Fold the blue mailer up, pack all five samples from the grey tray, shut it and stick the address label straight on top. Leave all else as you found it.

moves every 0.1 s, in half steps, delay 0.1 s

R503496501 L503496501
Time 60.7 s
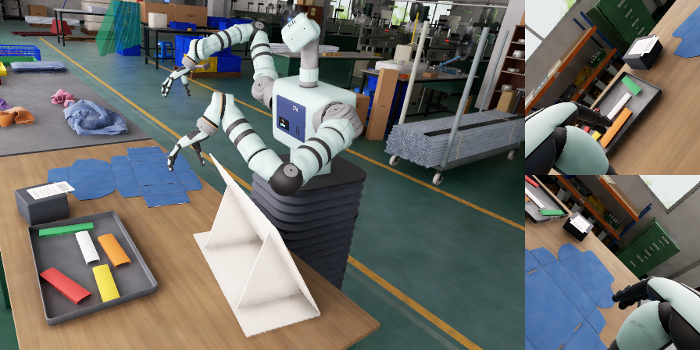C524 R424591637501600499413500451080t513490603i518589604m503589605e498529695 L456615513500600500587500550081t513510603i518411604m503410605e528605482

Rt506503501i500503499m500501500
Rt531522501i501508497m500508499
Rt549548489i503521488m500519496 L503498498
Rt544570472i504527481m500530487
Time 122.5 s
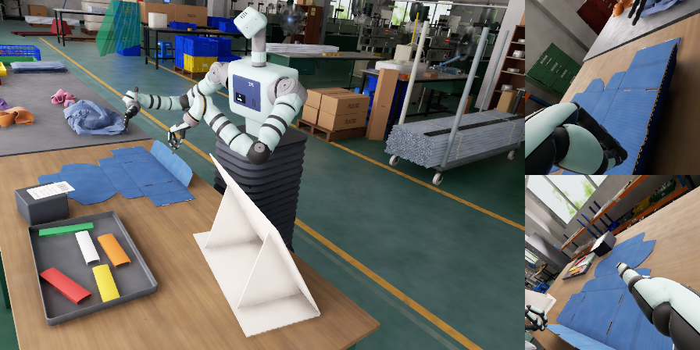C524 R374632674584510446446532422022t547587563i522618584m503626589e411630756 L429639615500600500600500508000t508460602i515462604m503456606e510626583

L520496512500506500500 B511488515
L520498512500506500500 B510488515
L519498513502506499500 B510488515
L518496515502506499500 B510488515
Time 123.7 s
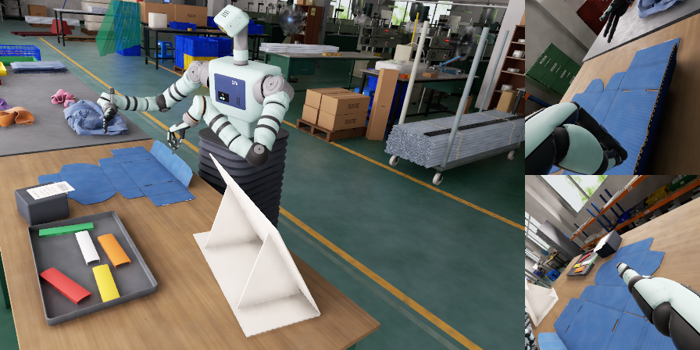C524 R357633657590510458457532416022t547587563i522618584m503626589e383630744 L428639615500600500600500508000t508460602i515462604m503456606e510629585

L512498509500504500500 B506492509
L511496508 B505493508
L511496508500502500500 B505494507
L510496506500504500500 B505495506
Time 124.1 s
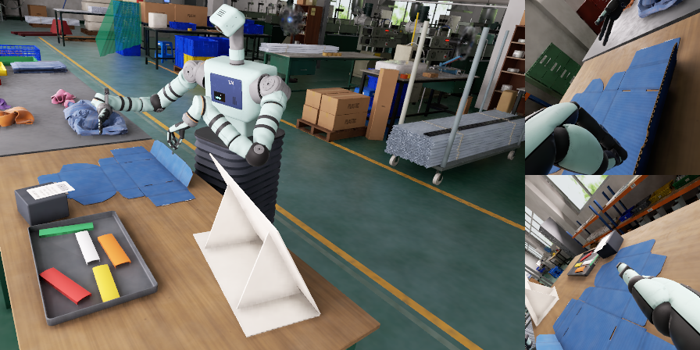C524 R353632654591510460459532414022t547587563i522618584m503626589e377630741 L428639615500600500600500509000t508460602i515462604m503456606e509629586

L509498504 B504496506
L506498503 B503497505
L506496503 B502497503
L506496503 B501498502
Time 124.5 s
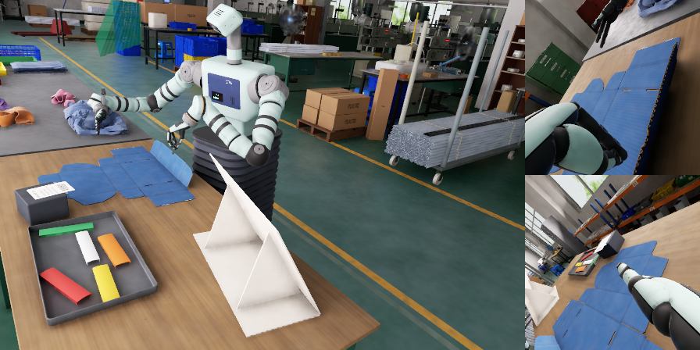C524 R352632651592510462461532414022t547587563i522618584m503626589e374630739 L428639615500600500600500509000t508460602i515462604m503456606e509629586

L504498503500502500500
hold
hold
hold
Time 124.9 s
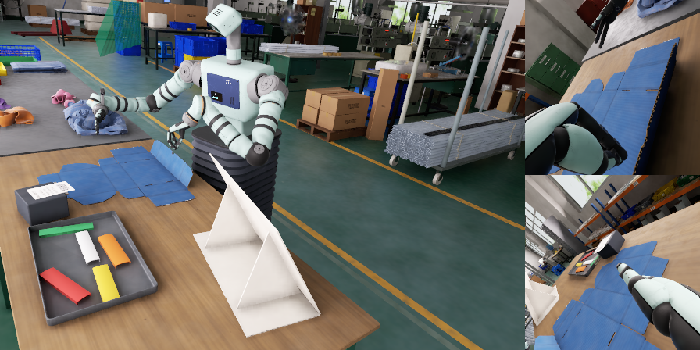C524 R351632651592510462461532414022t547587563i522618584m503626589e373630738 L428639615500600500600500508000t508460602i515462604m503456606e510629586

hold
Ri499501499
Ri498494506m500498502
Ri497494506m500493507
Ri498495505m500493507
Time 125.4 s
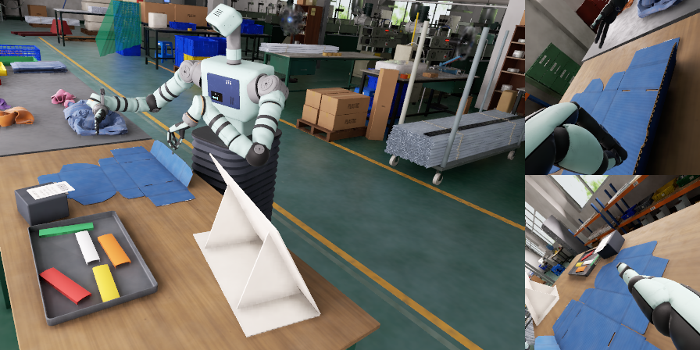C524 R351632651592510462461532414021t547587563i522618585m503625590e373630738 L428639615501600500600500508000t508460602i515462604m503456606e509629586

Ri498496504m500494506
Ri499495504m500496504
Rm500496503
Ri500496503m500497502
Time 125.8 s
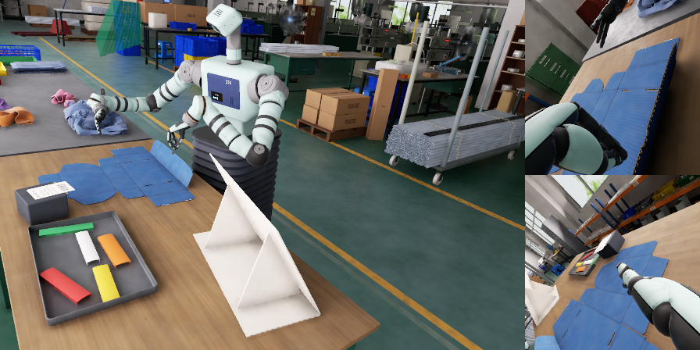C524 R351632651592510462461532414014t547587563i519611592m503617598e373630738 L428639615500600500600500508000t508460602i515462604m503456606e509629586

Ri500497502m500501500
Ri500497502
Ri500497502
Ri500497502m500498501
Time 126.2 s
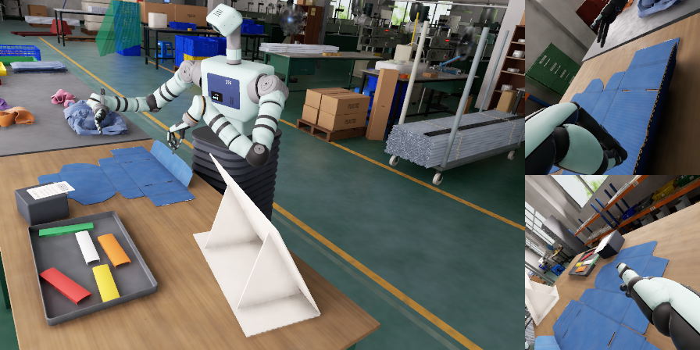C524 R351632651592510462461532414010t547587563i519606595m503615600e373630738 L428639615500600500600500508000t508460602i515462604m503456606e509629586

Ri500497502m500496503
Ri500497502m500496503 L503500498500498500500t505493498i502504498m501504498
Ri500497502m500497502 L507504496500496500500t505502501i502497501m500500499
Ri500497502m500499500 L507508496500496500500t504508502i501492502m500497500
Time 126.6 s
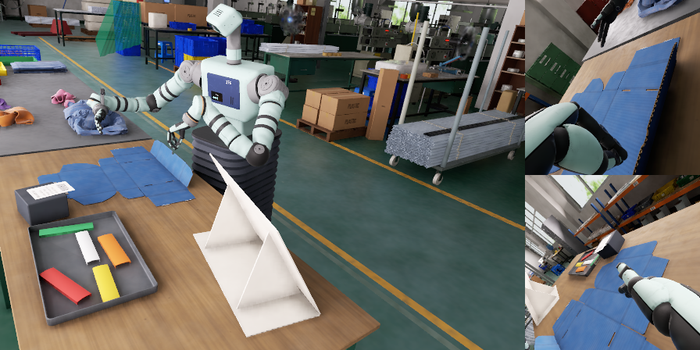C524 R351632651592510462461532414008t547587563i519603597m503612601e373630738 L428640615501600500600499509000t509460602i516462604m503456606e510629586

Ri500497502 L506510494500496500500i501492501
Ri499497502m500499500 L508510493500494500500
Ri499496502m500497501 L508510493500494500500
Ri499495503m500496502 L508510493499494503500
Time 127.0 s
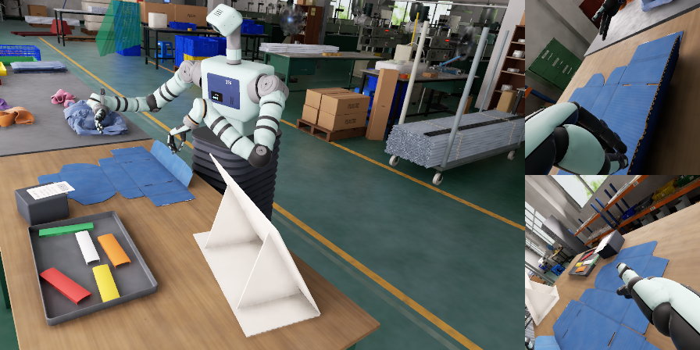C524 R351632651592510462461532414005t547587563i519599600m503611602e373630738 L429642614501600500599499512000t512467604i518454605m503454606e512630587

Ri500495502m500496502 L509510495499494503500
Ri500496502m500496502 L507506496500494500500
Ri500495502m500497501 L505504497
hold
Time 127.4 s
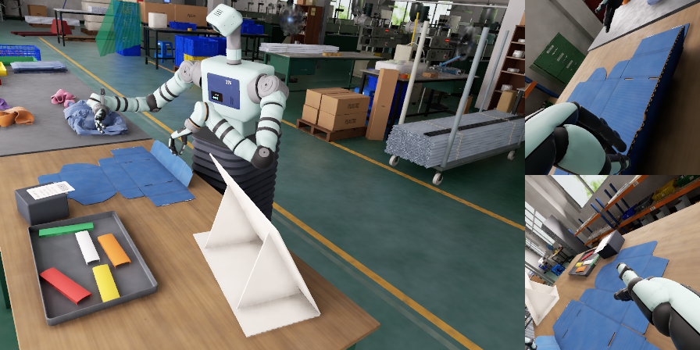C524 R351632651592510462461532414000t547587563i518592603m503606604e373630738 L430645612500600500599500517003t513468604i518453605m503453606e514632588

Ri500498501m500498500
Rm500498500
Rm500497501
Rm500497501
Rm500497501 L503502501
L504506503
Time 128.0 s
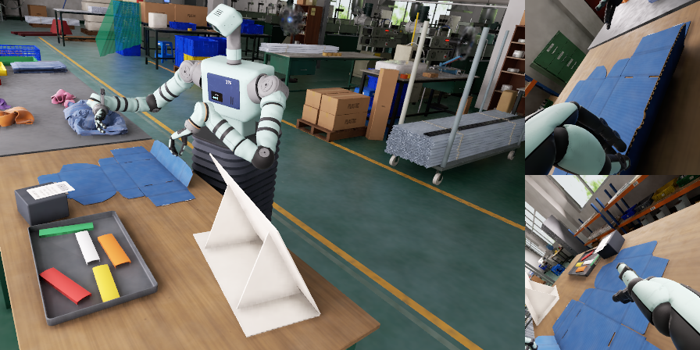C524 R351632651592510462461532414000t547587563i518589604m504601605e373630738 L431645612500600500599500517003t513468604i518453605m503453606e515632588

Rm500498500 L509506504
Rm500498500 L514506508
Rm500498500 L517508509
Rm500497500 L517508509
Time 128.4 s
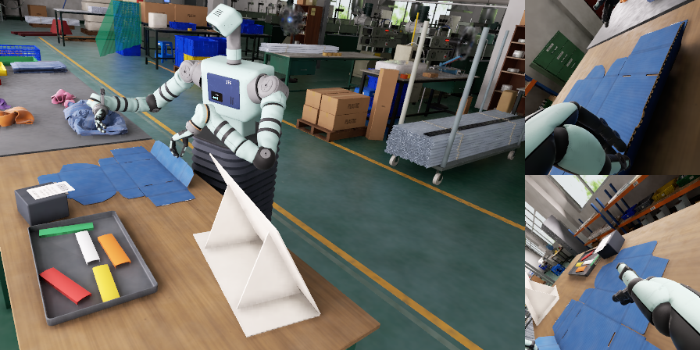C524 R351632651592510462461532414000t547587563i518589604m504598606e373630738 L432647613500600500599500517003t513468604i518453605m503453606e516633589

L517508509
Rm500497500 L516510507
Rm500497500 L513512507
Rm500497500 L512514509
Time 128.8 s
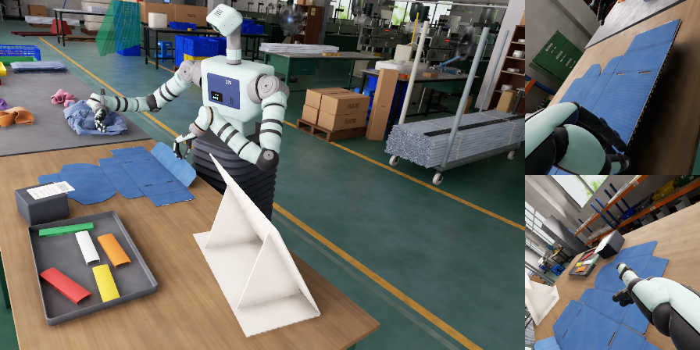C524 R351632651592510462461532414000t547587563i518589604m504595606e373630738 L435650615500600500599500517003t513468604i518453605m503453606e520635591

Rm500497500 L512514509
Rm500497500 L511514508i499500500
L510514506
L509514504
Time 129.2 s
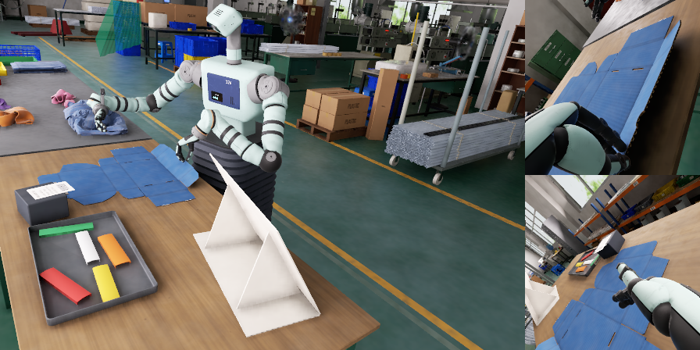C524 R351632651592510462461532414000t547587563i518589604m504591606e373630738 L437653616500600500599500517002t513468604i518453605m503453606e523637593

L509514504
L507516505
L506518503i501500500
L505516502
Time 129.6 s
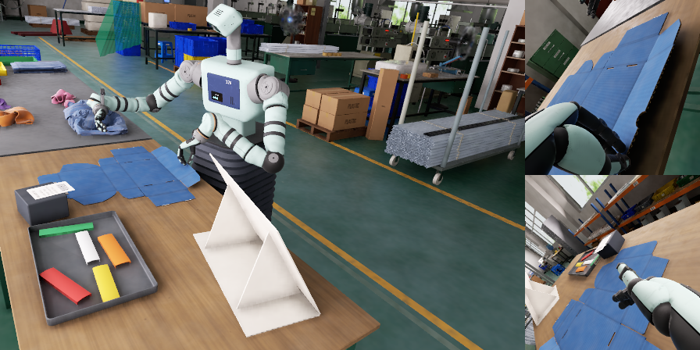C524 R351632651592510462461532414000t547587563i518589604m504590606e373630738 L438657617500600500599500517002t513468604i517453605m503453606e525638595

L505512502i501499501
L504508503
hold
Li500498500
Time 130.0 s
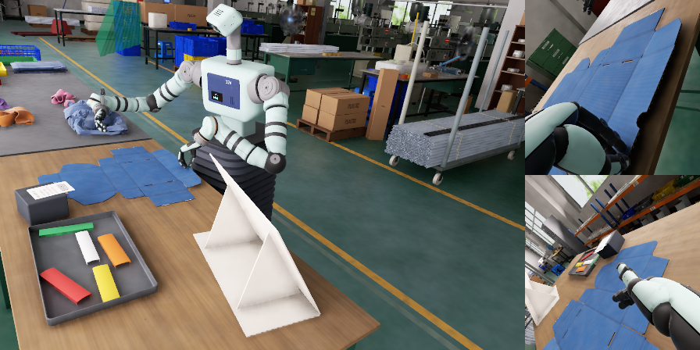C524 R351632651592510462461532414000t547587563i518589604m504590606e373630738 L439660618500600500599500517002t513468605i518454605m503453606e527639596

hold
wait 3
L503500498
hold
hold
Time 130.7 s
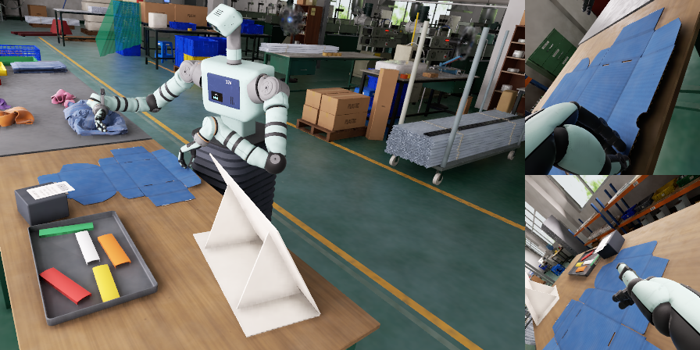C524 R351632651592510462461532414000t547587563i518589604m504590606e373630738 L439660618500600500599500517003t513468605i518452605m503453606e527639596

hold
L500490500
L496480497
L494474494
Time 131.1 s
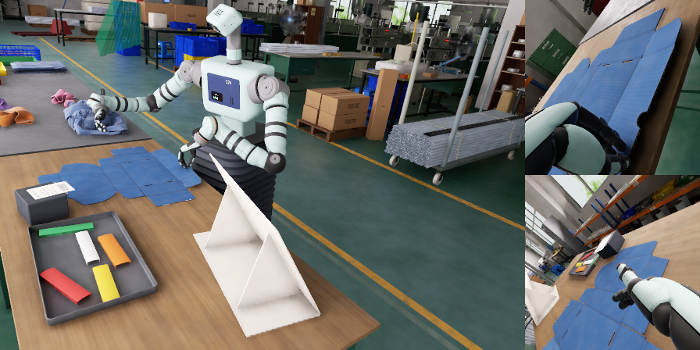C524 R351632651592510462461532414000t547587563i518589604m504590606e373630738 L439659617500600500599500517003t513468605i518452605m503453606e527639596

L492470493i500501500
L491468491
L488470491
L485470490
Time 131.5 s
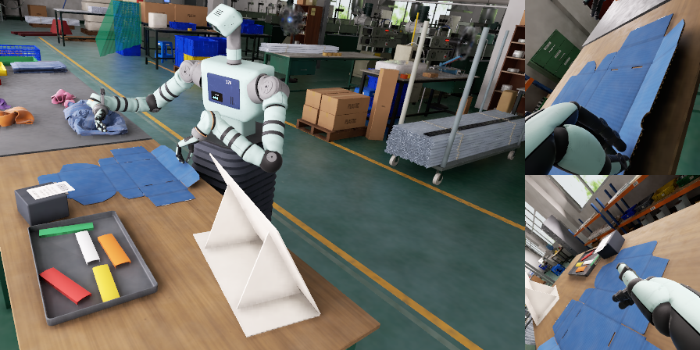C524 R351632651592510462461532414000t547587563i518589604m504590606e373630738 L436653616500600500599500517003t513468605i518453605m503453606e523637593

L485472490
L489470492
L494468494
L499474498e487494493
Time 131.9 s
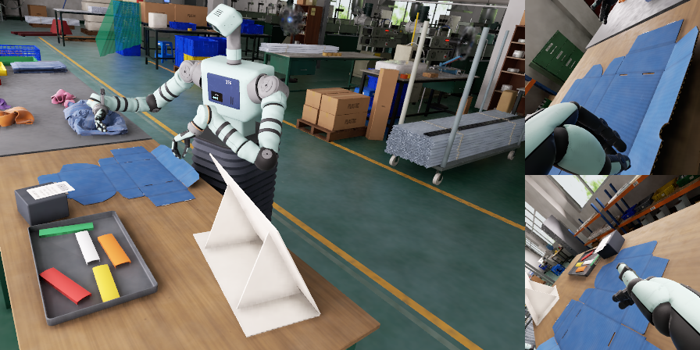C524 R351632651592510462461532414000t547587563i518589604m504590606e373630738 L433647614500600500599500517003t513468605i518453605m503453606e518634589

L503480501
hold
hold
hold
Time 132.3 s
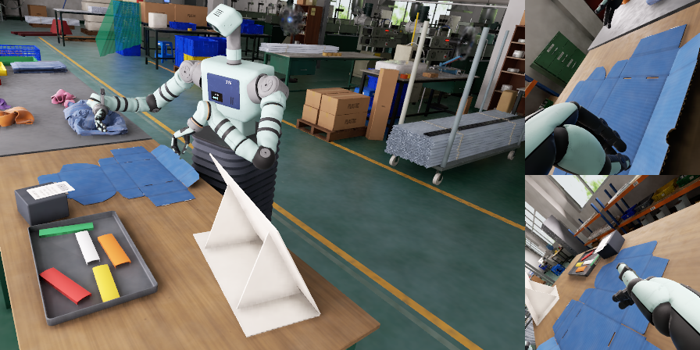C524 R351632651592510462461532414000t547587563i518589604m504590606e373630738 L433644613500600500599500517003t513468605i518453605m503453606e516632588

Lt514515500i500490500m500489499
Lt514526500i499489501
Lt513535500i499479503m501484503
Lt512527498i500479501m501479504
Lt513520495i501479499m500479502
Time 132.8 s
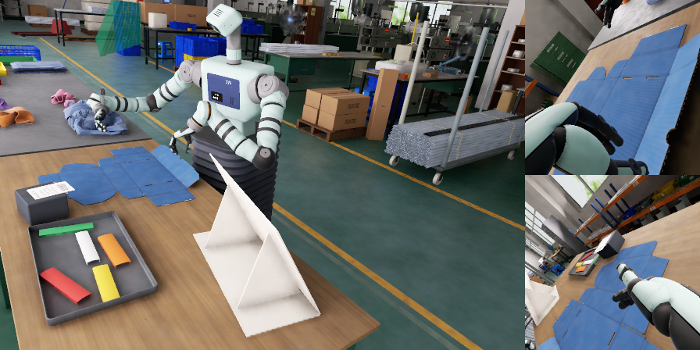C524 R351632651592510462461532414000t547587563i518589604m504590606e373630738 L433644613500600500599500517036t526490606i517441607m503442606e516632588

Lt515511494i502483498m500478501
Lt516507493i502481496m500478498
Lt516503494i502483495m500478496
Lt516500493m500478493
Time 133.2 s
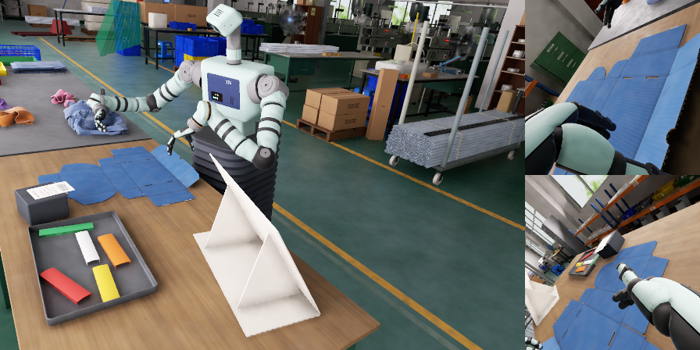C524 R351632651592510462461532414000t547587563i518589604m504590606e373630738 L433644613500600500599500517081t542510600i519416606m504416609e516632588

Lt515498493i501491496m500479491
Lt515497492i501492495m500480489
Lt512498493i501492495m500481487
Lt511498493i501492495m500486490
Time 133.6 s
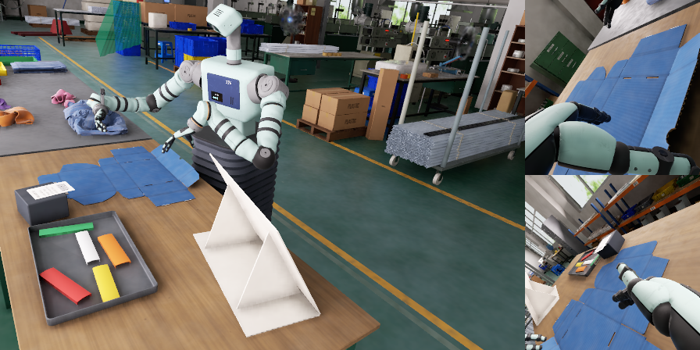C524 R351632651592510462461532414000t547587563i518589604m504590606e373630738 L433644613500600500599500517081t561509592i520403601m504389599e516632588

R505502493501496502500 L510500506499506503500t511498492i501492495m500490493
R510508485499492503500 L518504511500512504500t512496491i501492495m500494495
R514512476500490504500 L524508514501518506500t513495489i501492494m500496496
R516512471501488506500 L528510517500522509500t512495488i500492494
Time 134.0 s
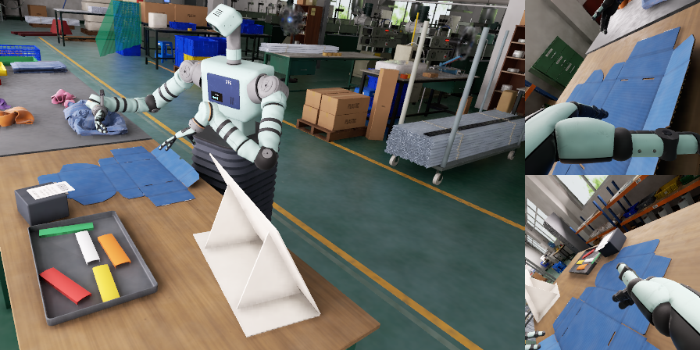C524 R352634649593510465464531412000t547587563i518589604m504590606e372630736 L434645615499600500599501513081t575507582i521397597m504374588e518633589

R516516471501488506500 L529512516500524509500t512494487i500493494
R516518471501488506500 L529512518500524509500t511494486i500493493
R513516470500488504500 L529512518500524509500t510494486i501493494
R513516470498488505500 L529512518502524508500t509493485i501493493
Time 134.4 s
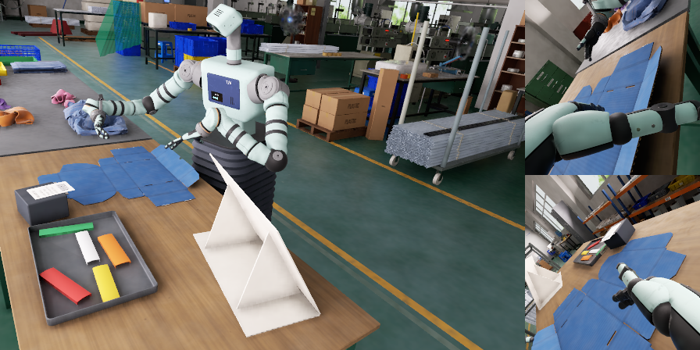C524 R355638643596514474471531409000t547587563i518589604m504590606e370631729 L440648618492600501600508495081t590500567i521391593m504372586e529635591

R513516470499488507500 L528514517502522508500t507493485i501493493
R515516469501488506500 L529518516502522508500t506492484i501494493
R516518471501488506500 L528524517503522510500t505492485i501494493
R517520470501486506500 L523530517504522511500t503494488i501494493
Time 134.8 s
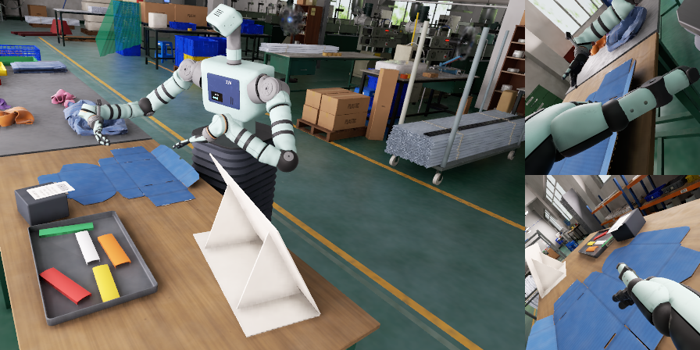C524 R357643636597518484479529407000t547587563i518589604m504590606e369631720 L446652622486599504596514477081t600491549i522384587m504371586e540635594

R517518470501486506500 L523534517504522511500t502496491e544502526
R516516471501488506500 L520536516504520511500
R513520474500490504500 L512540514503514510500t501499497
R511526478499492503500 L503544510502508503500
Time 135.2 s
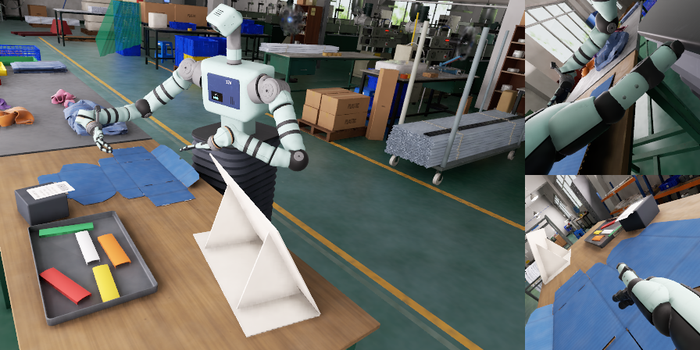C524 R361647629597522494488529405000t547587563i518589604m504590606e368630710 L450659626478597509590524463081t603485536i523380582m504371586e550635599

R508530482501494502500 L490540506501504502500
R507530484 L477534504
R506524490500498500500 L475520500
R506514494500498500500 L479506500
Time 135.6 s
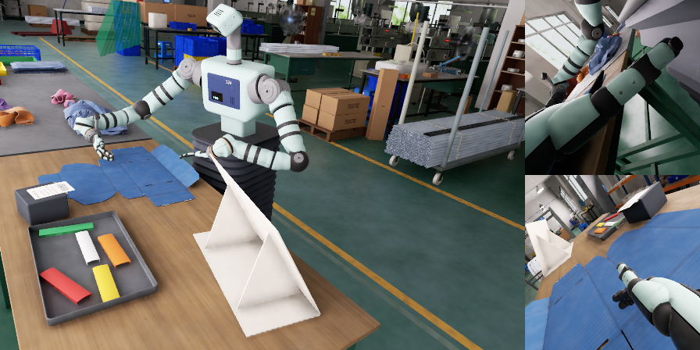C524 R362655625597523499492530405000t547587563i518589604m504590606e369630703 L448669627476596511587526459081t604485534i523380582m504371586e549638603

R505506497 L490500499i500499499
hold
L501496502
R501496502 Li500501500
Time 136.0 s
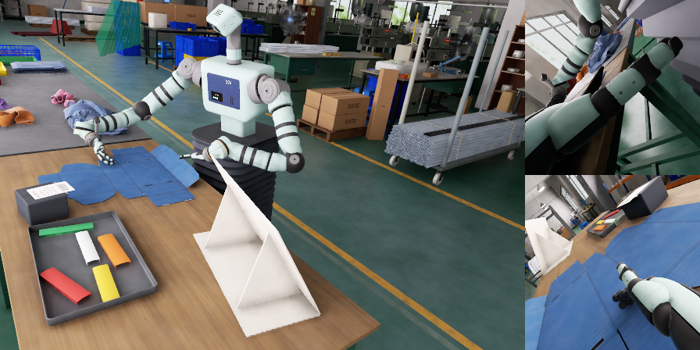C524 R363657624597522500493530405000t547587563i518589604m504590606e370630700 L445670627476597511588526459081t604484534i523379581m504371586e546639602

Li500501500
R500500500
R500504500
R501504502
